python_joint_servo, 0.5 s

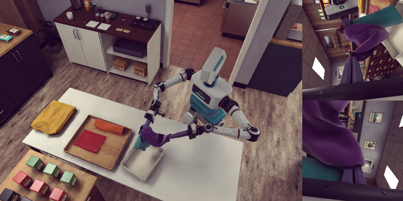R joints 79 15 -60 73 36 -38 -58, 763 25 392, 85 49 -18, 15 9 98, 4. L joints 123 64 -115 117 31 -24 -14, 619 183 418, 89 -44 -14, -13 6 -99, 2. Torso joints 358. Base. Camera 1179 700 1721, -38 -52 -77, -80 59 -1
right.servo_j([1.373, 0.267, -1.040, 1.269, 0.622, -0.666, -1.008])
right.gripper.move(0.004)
left.servo_j([2.143, 1.121, -2.002, 2.045, 0.544, -0.422, -0.252])
left.gripper.move(0.002)
torso.move(0.358)
base.move(0.000, 0.000, 0.000)

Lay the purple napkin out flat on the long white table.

right.servo_j([1.373, 0.268, -1.040, 1.271, 0.621, -0.665, -1.008])
right.gripper.move(0.002)
left.servo_j([2.107, 1.285, -2.034, 2.166, 0.488, -0.430, -0.298])
left.gripper.move(0.001)
